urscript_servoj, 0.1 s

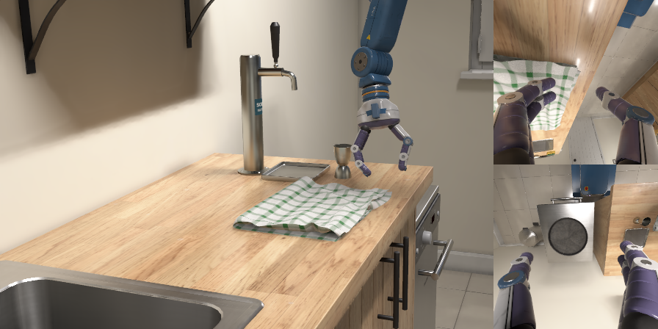R joints 164 1 84 -1 -79 -90, 533 -235 1334, 0 0 -100, 0 100 0, 126, tips 0 -75 146, 12 74 147, -12 74 147. L joints 133 -11 118 -23 -30 35, 407 268 976, -21 35 -91, -98 -14 17, 60, tips 0 39 145, 12 -38 146, -12 -38 146. Torso joints 838. Camera 76 1709 1340, 40 -88 -23, -91 -41 -4
servoj([2.8710, 0.0215, 1.4724, -0.0218, -1.3819, -1.5755]) # right
rq_move(0) # right
set_thumb([0.000, -0.075, 0.146]) # right
set_index([0.012, 0.074, 0.147]) # right
set_middle([-0.012, 0.074, 0.147]) # right
servoj([2.3253, -0.1975, 2.0655, -0.3982, -0.5321, 0.6131]) # left
rq_move(134) # left
set_thumb([0.000, 0.039, 0.145]) # left
set_index([0.012, -0.038, 0.146]) # left
set_middle([-0.012, -0.038, 0.146]) # left
set_torso([0.838])

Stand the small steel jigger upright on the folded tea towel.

servoj([2.8706, 0.0236, 1.4723, -0.0227, -1.3818, -1.5759]) # right
servoj([2.3257, -0.1930, 2.0612, -0.3884, -0.5307, 0.6009]) # left
rq_move(133) # left
